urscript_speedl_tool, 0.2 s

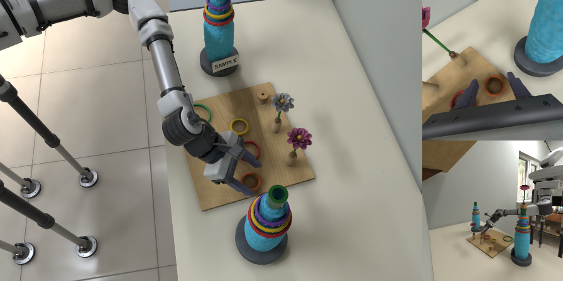R 73 775 319, 67 71 -22, -31 0 -95, 64. Camera 817, -3 88 48, 100 3 0

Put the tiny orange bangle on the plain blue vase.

speedl(in_tool([-0.034, -0.001, 0.031, 0.00, 0.00, 0.00]), a=5)
rq_move(107)
